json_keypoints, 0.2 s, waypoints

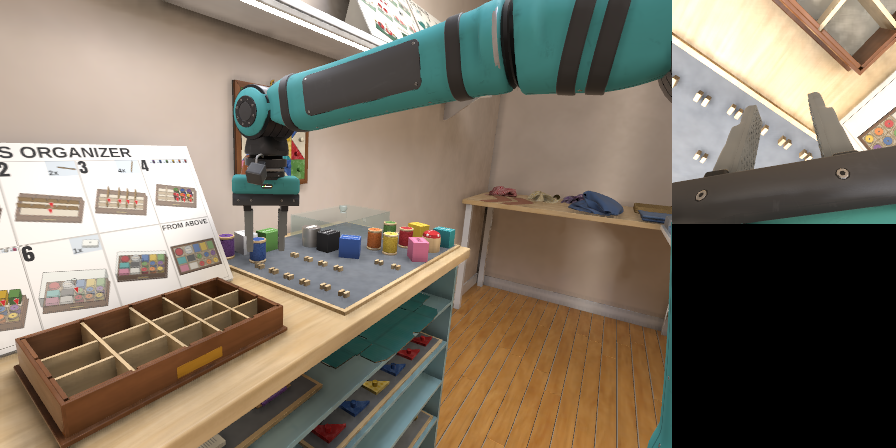R 652 -197 954, 1 1 -100, 86 51 1, 43. Camera 365 355 1136, 27 -94 -22, -96 -28 4
{"arm": {"points": [651.7, -198.1, 1074.0, 625.1, -213.6, 953.8, 679.6, -181.3, 954.2]}}

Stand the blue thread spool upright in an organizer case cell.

{"arm": {"points": [653.6, -239.8, 1075.6, 622.6, -250.1, 955.7, 684.4, -230.1, 955.6]}}
